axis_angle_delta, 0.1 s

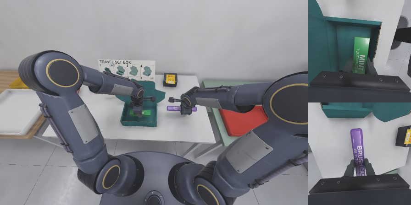R 436 -129 138, 34 2 -94, 94 6 34, 29. L 401 135 97, 0 0 -100, -100 -6 0, 35. Base. Camera 46 7 710, 59 6 -80, 10 -99 0

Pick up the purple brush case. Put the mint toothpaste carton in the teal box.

right position: 0.0 0.0 0.0; rotation: -0.70 -0.01 0.71 0.1; gripper: 1.9
left position: 0.0 -0.3 -1.5; rotation: -0.93 -0.34 0.12 0.2; gripper: 0.0
base: 0.0 0.0 0.0
